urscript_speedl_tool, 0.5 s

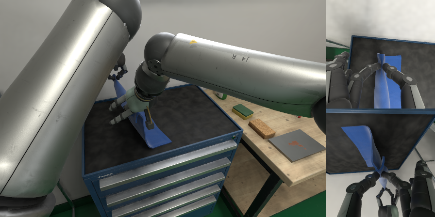R -91 372 479, -29 80 52, -90 -5 -43, 1, tips 0 -10 145, 23 87 141, 0 8 147, -23 78 145. L -212 368 707, -17 91 36, 93 3 36, 1, tips 0 13 144, 23 -78 145, 0 -6 146, -23 -77 145. Camera 1530, 0 61 79, 100 0 0

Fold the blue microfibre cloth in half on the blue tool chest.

speedl(in_tool([0.040, 0.073, 0.050, -0.01, -0.09, 0.01]), a=5) # right
rq_move(255) # right
set_thumb([0.000, 0.000, 0.000]) # right
set_index([0.000, 0.000, 0.000]) # right
set_middle([0.000, 0.000, 0.000]) # right
set_ring([0.000, 0.000, 0.000]) # right
speedl(in_tool([-0.028, -0.074, 0.060, 0.05, -0.11, 0.03]), a=5) # left
rq_move(255) # left
set_thumb([0.000, 0.000, 0.000]) # left
set_index([0.000, 0.000, 0.000]) # left
set_middle([0.000, 0.000, 0.000]) # left
set_ring([0.000, 0.000, 0.000]) # left
